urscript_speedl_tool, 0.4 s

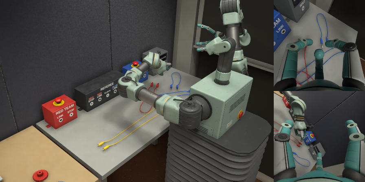R 363 641 1602, -99 7 15, 11 -36 92, 142, tips 0 -82 147, 71 41 147, -71 41 147. L 176 881 1658, 36 67 65, 83 -55 10, 35, tips 0 27 140, 25 -15 147, 18 10 95. Base. Camera 1027, 0 53 85, 100 -1 0

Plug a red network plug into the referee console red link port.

speedl(in_tool([0.000, 0.000, 0.000, 0.00, 0.00, 0.00]), a=5) # right
rq_move(0) # right
set_thumb([0.000, 0.000, 0.000]) # right
set_index([0.000, 0.000, 0.000]) # right
set_middle([0.000, 0.000, 0.000]) # right
speedl(in_tool([-0.003, -0.087, 0.092, 0.40, 0.11, 0.12]), a=5) # left
rq_move(192) # left
set_thumb([0.000, 0.000, 0.000]) # left
set_index([0.000, 0.000, 0.000]) # left
set_middle([0.000, 0.000, 0.000]) # left
set_base([0.000, 0.000, 0.000])
